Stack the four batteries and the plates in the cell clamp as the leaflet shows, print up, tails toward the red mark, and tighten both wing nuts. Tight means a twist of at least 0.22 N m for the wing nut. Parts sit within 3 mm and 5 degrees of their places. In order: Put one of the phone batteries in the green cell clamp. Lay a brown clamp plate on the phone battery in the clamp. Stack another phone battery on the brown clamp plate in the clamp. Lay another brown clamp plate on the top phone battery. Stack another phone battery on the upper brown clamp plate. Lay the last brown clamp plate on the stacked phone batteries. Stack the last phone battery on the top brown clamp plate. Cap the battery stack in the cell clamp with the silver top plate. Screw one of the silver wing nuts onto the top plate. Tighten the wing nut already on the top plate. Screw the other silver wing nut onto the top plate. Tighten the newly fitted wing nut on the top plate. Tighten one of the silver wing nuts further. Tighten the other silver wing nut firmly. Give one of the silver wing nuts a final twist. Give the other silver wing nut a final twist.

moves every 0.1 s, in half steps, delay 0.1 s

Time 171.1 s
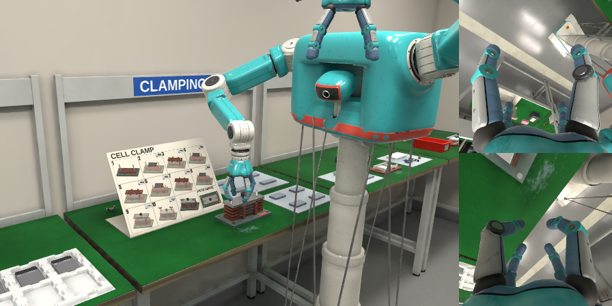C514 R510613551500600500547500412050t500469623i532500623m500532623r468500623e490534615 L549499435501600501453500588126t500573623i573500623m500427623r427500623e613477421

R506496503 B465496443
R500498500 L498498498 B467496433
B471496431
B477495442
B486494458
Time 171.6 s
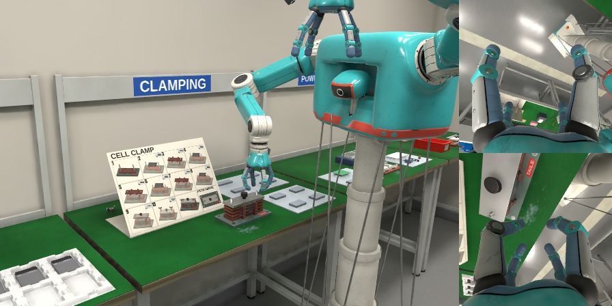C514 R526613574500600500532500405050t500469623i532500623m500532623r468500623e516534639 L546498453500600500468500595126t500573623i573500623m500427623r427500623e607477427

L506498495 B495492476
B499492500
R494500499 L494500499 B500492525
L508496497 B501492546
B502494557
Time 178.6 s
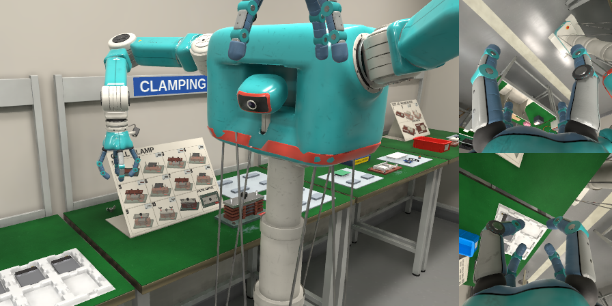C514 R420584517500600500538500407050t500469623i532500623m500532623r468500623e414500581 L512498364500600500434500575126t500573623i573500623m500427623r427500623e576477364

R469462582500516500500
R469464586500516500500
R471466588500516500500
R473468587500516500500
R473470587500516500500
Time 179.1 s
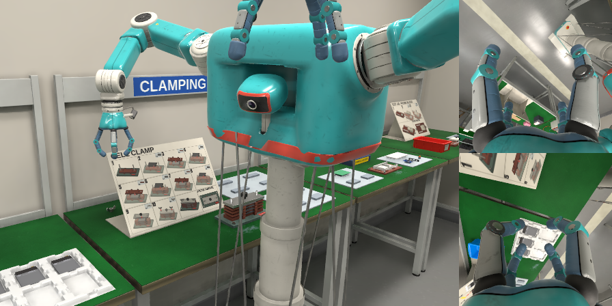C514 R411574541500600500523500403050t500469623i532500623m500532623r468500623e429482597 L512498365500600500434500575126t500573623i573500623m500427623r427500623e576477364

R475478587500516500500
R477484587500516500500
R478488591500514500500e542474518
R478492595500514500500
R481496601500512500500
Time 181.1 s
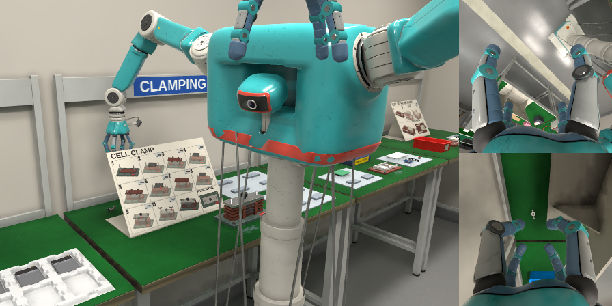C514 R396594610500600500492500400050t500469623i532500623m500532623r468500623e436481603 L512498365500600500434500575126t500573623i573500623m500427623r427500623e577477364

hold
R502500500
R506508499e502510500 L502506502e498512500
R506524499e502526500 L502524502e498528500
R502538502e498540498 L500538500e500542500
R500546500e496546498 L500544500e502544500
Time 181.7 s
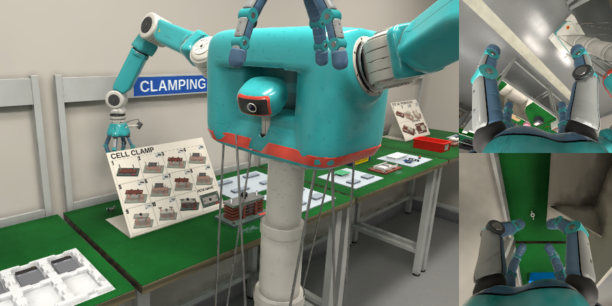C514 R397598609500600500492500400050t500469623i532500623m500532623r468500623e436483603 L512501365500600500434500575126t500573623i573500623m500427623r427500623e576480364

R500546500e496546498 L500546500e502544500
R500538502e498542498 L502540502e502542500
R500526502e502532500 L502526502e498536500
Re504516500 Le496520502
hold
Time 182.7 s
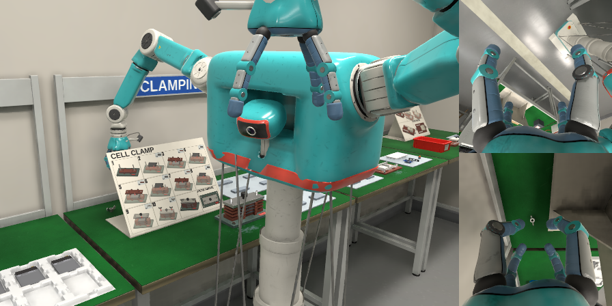C514 R396609609500600500492500400050t500469623i532500623m500532623r468500623e436495603 L512513365500600500434500575126t500573623i573500623m500427623r427500623e576492364

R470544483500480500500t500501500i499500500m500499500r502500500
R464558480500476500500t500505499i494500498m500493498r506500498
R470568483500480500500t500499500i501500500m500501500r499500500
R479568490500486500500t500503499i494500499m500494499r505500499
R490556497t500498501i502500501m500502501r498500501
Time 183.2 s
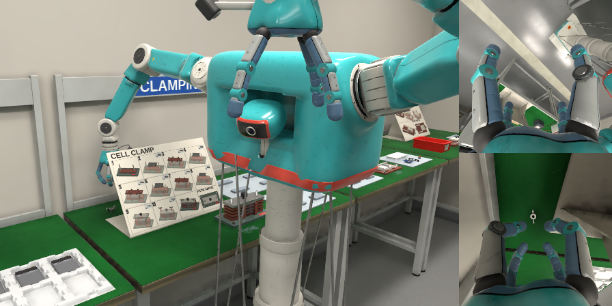C514 R388623605500600500509500400041t500472622i527500622m500527622r473500622e429510600 L512513365500600500434500575126t500573623i573500623m500427623r427500623e576492364

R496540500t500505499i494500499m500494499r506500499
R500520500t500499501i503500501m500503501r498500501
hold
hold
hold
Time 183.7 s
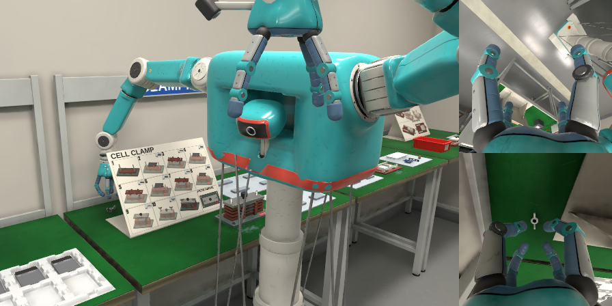C514 R387633604500600500511500401041t500472623i527500623m500527623r473500622e426519598 L512513365500600500434500575126t500573623i573500623m500427623r427500623e576492364

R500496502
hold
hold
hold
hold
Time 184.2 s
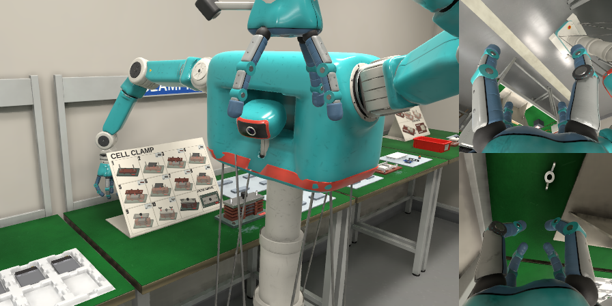C514 R387633605500600500511500401044t500471623i529500623m500528623r472500623e426519598 L512513365500600500434500575126t500573623i573500623m500427623r427500623e576492364

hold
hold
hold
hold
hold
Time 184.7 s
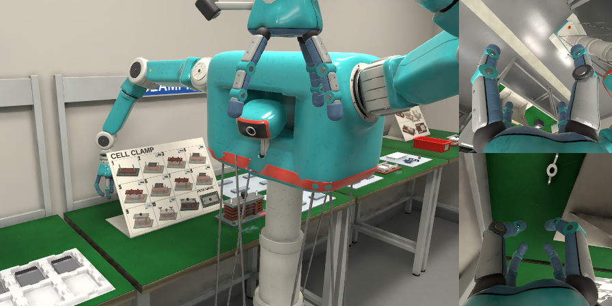C514 R387633605500600500511500401044t500471623i529500623m500529623r472500623e426519598 L512513365500600500434500575126t500573623i573500623m500427623r427500623e576492364

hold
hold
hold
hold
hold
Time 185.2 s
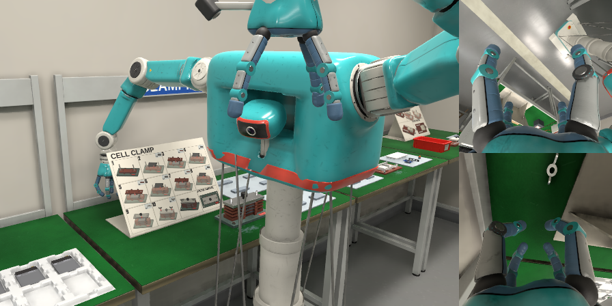C514 R387633605500600500511500401044t500471623i529500623m500529623r472500623e426519598 L512513365500600500434500575126t500573623i573500623m500427623r427500623e576492364

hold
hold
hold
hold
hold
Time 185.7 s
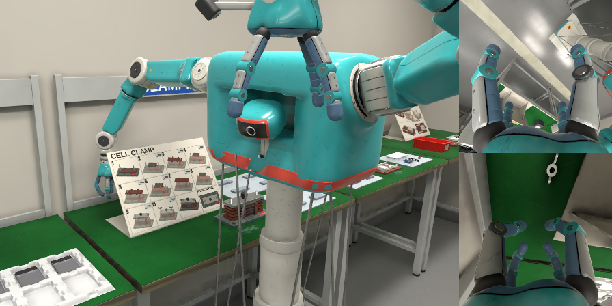C514 R387633605500600500511500401044t500471623i529500623m500529623r472500623e426519598 L512513365500600500434500575126t500573623i573500623m500427623r427500623e576492364

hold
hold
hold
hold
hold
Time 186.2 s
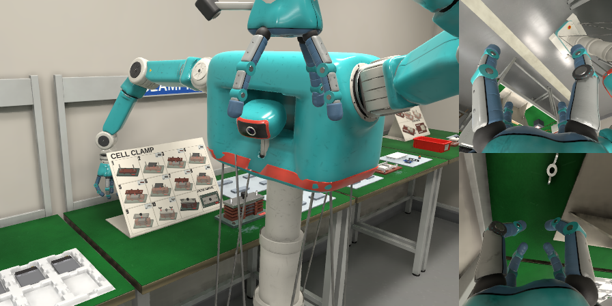C514 R387633605500600500511500401044t500471623i529500623m500529623r472500623e426519598 L512513365500600500434500575126t500573623i573500623m500427623r427500623e576492364

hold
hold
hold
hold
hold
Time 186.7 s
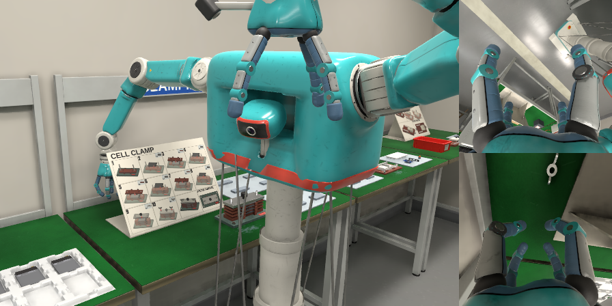C514 R387633605500600500511500401044t500471623i529500623m500529623r472500623e426519598 L512513365500600500434500575126t500573623i573500623m500427623r427500623e576492364

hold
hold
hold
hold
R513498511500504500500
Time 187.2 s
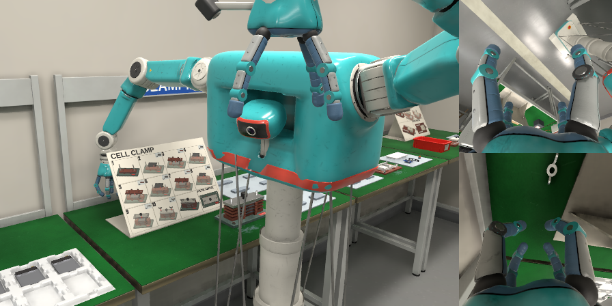C514 R387633605500600500511500401044t500471623i529500623m500529623r472500623e426519598 L512513365500600500434500575126t500573623i573500623m500427623r427500623e576492364

R528500521500508500500
R546500531500512502500
R557502540500516502500
R557510544500514500500
R553518541500512500500
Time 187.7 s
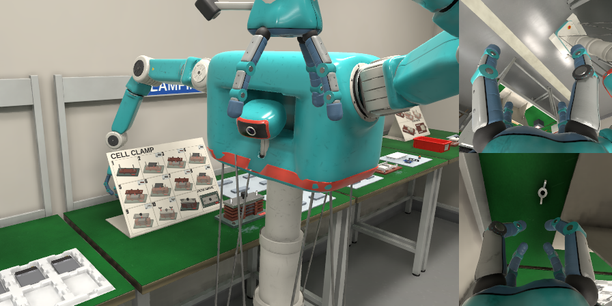C514 R396634611499600500502500400044t500471623i529500623m500529623r472500623e429517601 L512513365500600500434500575126t500573623i573500623m500427623r427500623e576492364

R542520532498510500500
R530516521498508500500e518516516
R515506510500504500500
R506498503
hold
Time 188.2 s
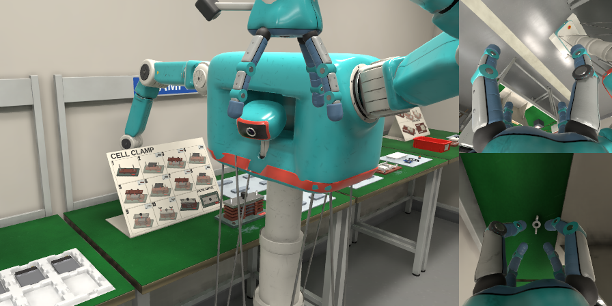C514 R406639618500600500494500400044t500471623i529500623m500529623r472500623e433519606 L512513365500600500434500575126t500573623i573500623m500427623r427500623e576492364

L500498500
R500498502
hold
hold
hold
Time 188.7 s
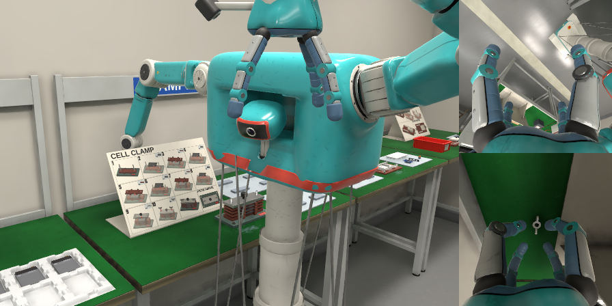C514 R406639619500600500494500400044t500471623i529500623m500529623r472500623e434519606 L512513365500600500434500575126t500573623i573500623m500427623r427500623e576492364

R502506500500504500500
R504514502500506500500
R504522502500508500500e506524503
R504528500502510500500
R502526500
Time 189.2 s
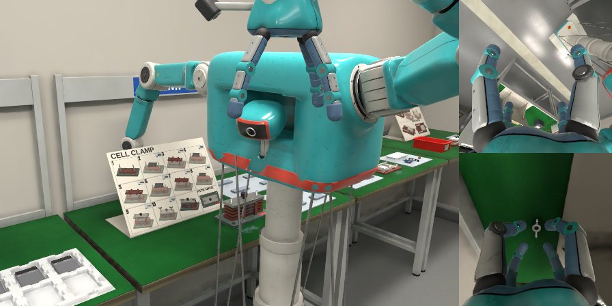C514 R406642619500600500490500400044t500471623i529500623m500529623r472500623e434523606 L512513365500600500434500575126t500573623i573500623m500427623r427500623e576492364

R500520500500502500500e508526503
hold
hold
hold
hold
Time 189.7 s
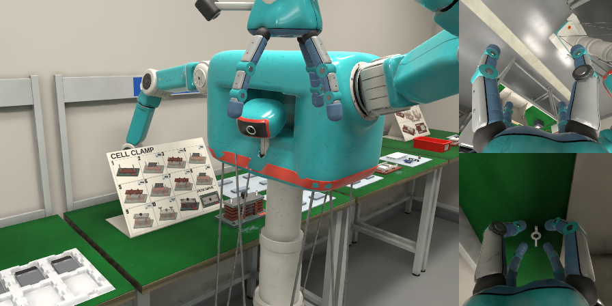C514 R406647619500600500487500401044t500471623i529500623m500529623r472500623e435528606 L512513365500600500434500575126t500573623i573500623m500427623r427500623e576492364

R500498500
hold
hold
hold
hold
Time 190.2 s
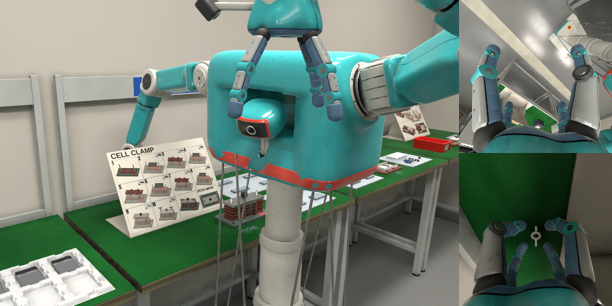C514 R406647619500600500487500401044t500471623i529500623m500529623r472500623e435528606 L512513365500600500434500575126t500573623i573500623m500427623r427500623e576492364

R500498500
R502500500
R502502502
R502502502
Re507506505
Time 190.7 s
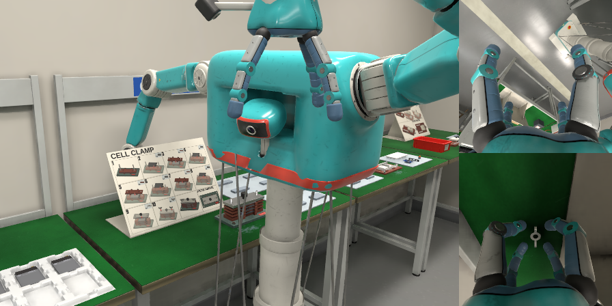C514 R406648619500600500487500401044t500471623i529500623m500529623r472500623e435529606 L512513365500600500434500575126t500573623i573500623m500427623r427500623e576492364

R500500500
hold
R500500500
R500500500
R500500500
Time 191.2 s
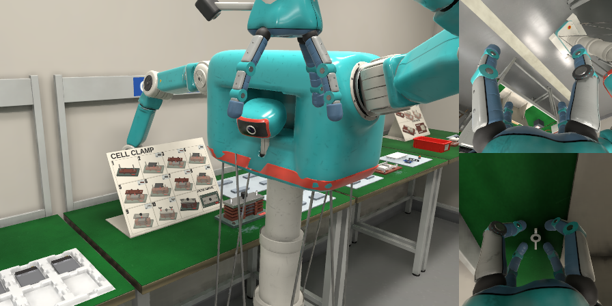C514 R406649619500600500487500401044t500471623i529500623m500529623r472500623e436530607 L512513365500600500434500575126t500573623i573500623m500427623r427500623e576492364

R500500500
R500500500
hold
hold
hold
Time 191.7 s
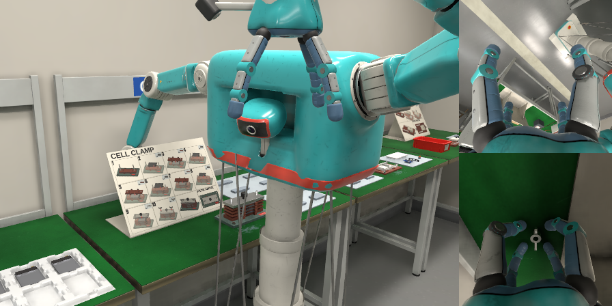C514 R406649618500600500487500401044t500471623i529500623m500528623r472500623e436531606 L512513365500600500434500575126t500573623i573500623m500427623r427500623e576492364

hold
hold
hold
hold
R500496500m500501501
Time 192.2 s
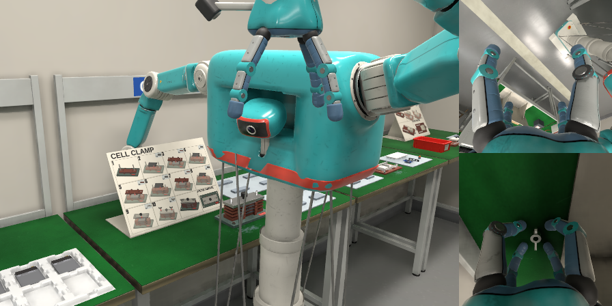C514 R406649618500600500487500401044t500471623i529500623m500528623r472500623e436531606 L512513365500600500434500575126t500573623i573500623m500427623r427500623e576492364

Rt500504500i496500500m500497500r503500500
R500496502t500505500m500495500r504500500
Rt500505500i495500500r504500500
Rt500505500i495500500m500495500r504500500
Rt500505500i495500500m500495500r504500500
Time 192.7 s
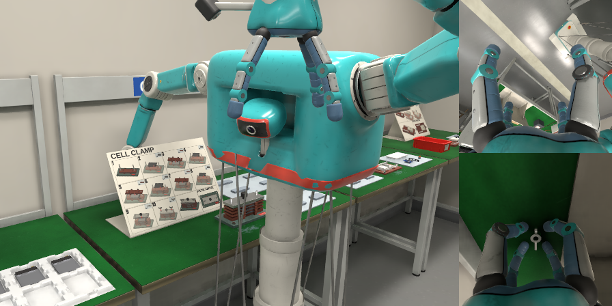C514 R406649619500600500487500401036t500476623i525500623m500525623r475500623e436530607 L512513365500600500434500575126t500573623i573500623m500427623r427500623e576492364

Rt500505500i495500500m500495500r504500500
Rt500505500i495500500m500495500r504500500
Rt500505500i495500500m500495500r504500500
Rt500505500i495500500m500495500r504500500
Rt500505500i495500500m500495500r504500500
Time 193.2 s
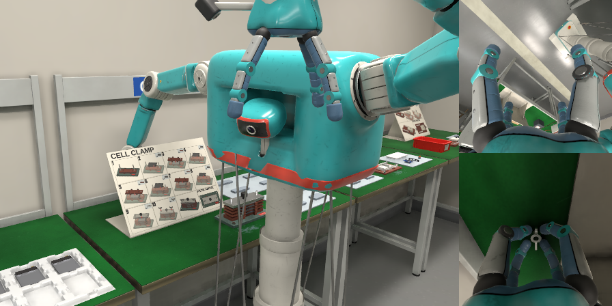C514 R406649619500600500487500401021t500484623i518500623m500518623r480500623e436530607 L512513365500600500434500575126t500573623i573500623m500427623r427500623e576492364

Rt500505500i495500500m500495500r504500500
Rt500501500i495500500m500494500r505500500
Rt500500499i499500499m500499499r505500500
Ri500500499m500500499r505500500
Rt500505498i494500497m500494497r503500498
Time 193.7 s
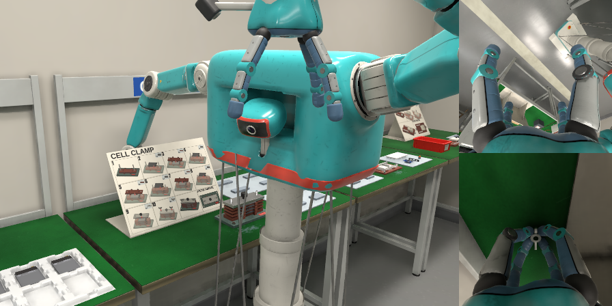C514 R406649618500600500487500401015t500487624i514500624m500515624r486500623e436530607 L512513364500600500434500575126t500573623i573500623m500427623r427500623e576492364

Rt500509497i488500495m500487495r508500496
Rt500510496i485500493m500484493r510500494
Rr511500494
Ri488500494
hold
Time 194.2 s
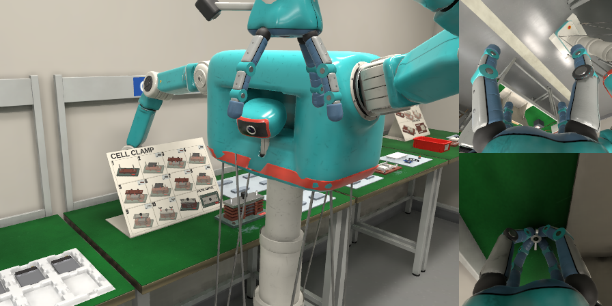C514 R406649619500600500487500401012t500489623i512500623m500514624r487500623e436530607 L512513365500600500434500575126t500573623i573500623m500427623r427500623e576492364

R500492502
R500484502
R500470500
R500462498
R500474500
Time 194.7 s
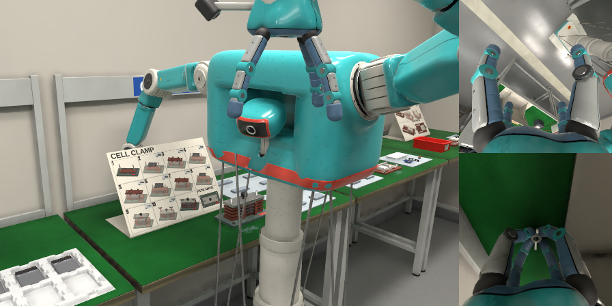C514 R406646619500600500487500401012t500489623i512500623m500514624r487500623e436527607 L512513365500600500434500575126t500573623i573500623m500427623r427500623e576492364

hold
R502496500 L500498502
hold
hold
hold
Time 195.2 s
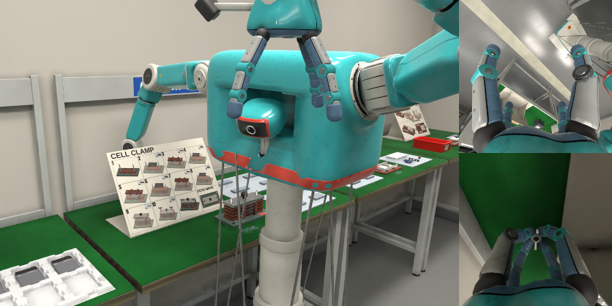C514 R406643618500600500487500401012t500489623i512500623m500514624r487500623e436524607 L512513365500600500434500575126t500573623i573500623m500427623r427500623e576492364

R500476502
R498454502
R498428502 L502496500
R502410502
R504402502i487501494m501484492r512501494
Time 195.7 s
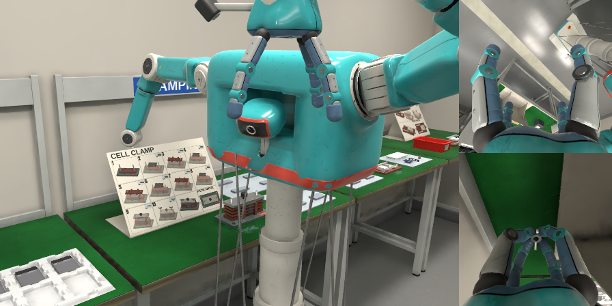C514 R406631619500600501487501401012t500489623i512500623m500514624r487500623e436515607 L512513365500600500434500575126t500573623i573500623m500427623r427500623e576492364

R508402501i487501494m501484492r512501494
R508402503i488501494m501485492r511501494
R508404503i488501494m501485493r511501494
R513404505i488501494m501486493r511501494
R515406504i488501494m501486493r510501495
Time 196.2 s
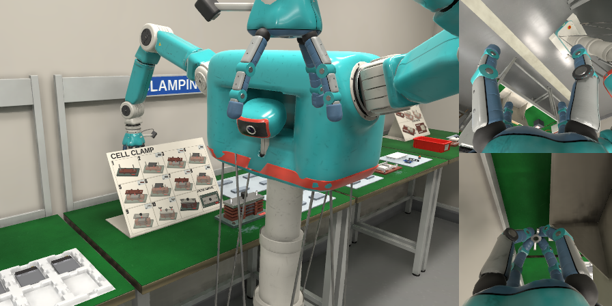C514 R408605619500600501487501401011t500489623i512500623m500513624r487500623e436489601 L512513365500600500434500575126t500573623i573500623m500427623r427500623e576492364

R515422504i488501494m501486493r510501495
R513444507i488501494m501486493r510501495
R506472503i488501494m501486493r511501495
R502490502i488501494m501486493r511501495
Ri488502494m501486493r511501494
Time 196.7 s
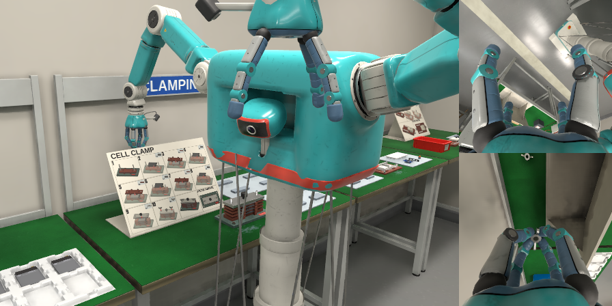C514 R411590620500600500487500401012t500489623i512500623m500513624r487500623e443475598 L512513365500600500434500575126t500573623i573500623m500427623r427500623e576492364

Ri488502494m501486493r511502494
R500496500i488502494m501486493r511502494e507500507
R500486500i488502494m501486493r510502494e518494516 L502486500e500492500
R500470500i488502494m501486493r510502495e524480522 L502470502e498478500
R502456502i488502494m501486493r510502495e527468523 L500456502e498464500
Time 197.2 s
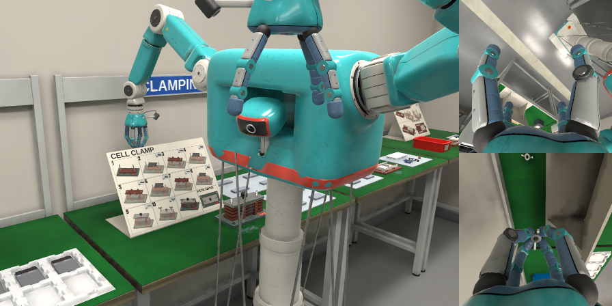C514 R411588620500600500487500401011t500489623i512500623m500513624r487500622e445475600 L512511364500600500434500575126t500573623i573500623m500427623r427500623e576491364

R502448502i488502494m501486493r510502495e526462521 L500448502e498456500
R500450500i488502494m501486493r511502495e522462518 L502450500e498456500
R500456500i488502494m501486493r511502495e518466516 L502456500e500458500
R500466500i488502494m501485493r511502495e510472515 L500466500e504462500
R502482502i488502494m501485492r511502494
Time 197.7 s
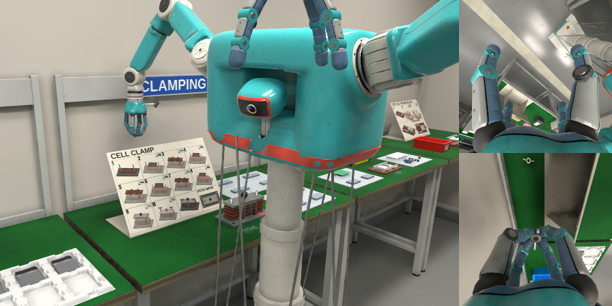C514 R411576620500600500487500401011t500489623i512500623m500513624r487500623e452465605 L512499365500600500434500575126t500573623i573500623m500427623r427500623e576480364

Ri488502494m501486493r511502494
Ri488502494m501486492r511502494
Ri488502493m501486492r510502494
R500496500i488502494m501486493r510502495
R502496500i488502494m501486493r510502495
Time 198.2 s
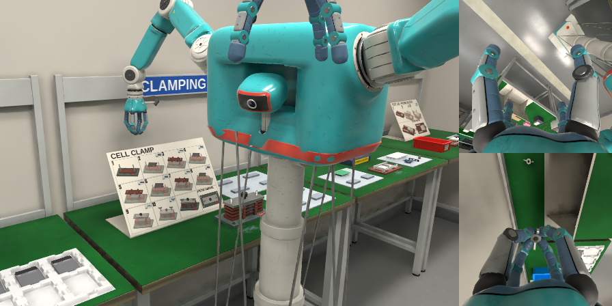C514 R411575620500600500487500401011t500488623i512500623m500513624r487500622e452463606 L512498364500600500434500575126t500573623i573500623m500427623r427500623e576477364

R518490500i488502494m501486493r510502495
R540484498i488502494m501486493r511502495
R566480497i488502494m501486493r511502495
R586478497i488502494m501486493r511502495
R593484490i488502494m501486493r511502494
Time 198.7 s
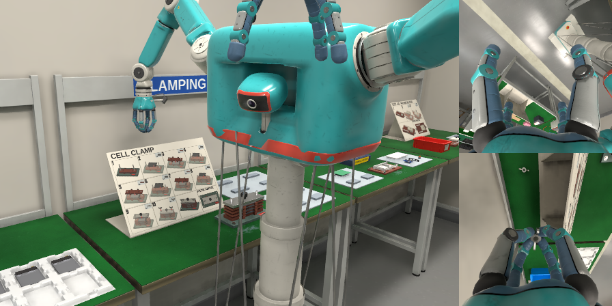C514 R422572620500600501487501401011t500488623i512500623m500513624r487500623e457459606 L511498365500600500434500575126t500573623i573500623m500427623r427500623e576477364

R593492484500498500500i488502494m501486493r511502494
R591498482i488502494m501486493r511502494
R592502480498496498500i488502494m501486493r510502495 L500496500
R592508476498496498500i488502494m501486493r510502495
R588514473500496500500i488502494m501486493r510502495
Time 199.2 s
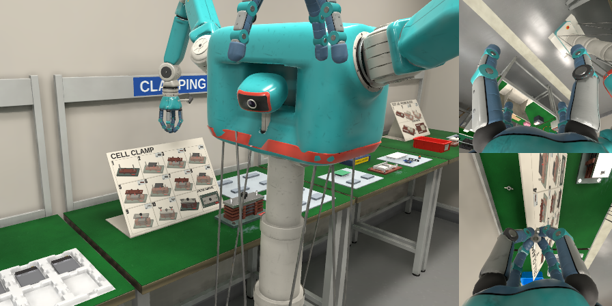C514 R447572615500600500489500401011t500488623i512500623m500513624r487500623e469451603 L512498364500600500434500575126t500573623i573500623m500427623r427500623e576477364

R583520471i488502494m502486493r510502495
R575524470500498498500i488502494m502486493r510502495
R571536468i488502494m502486493r510502495
R571548468i488502494m502486493r510502495e393570511
R567556469i488502494m502486493r510502495e389604516
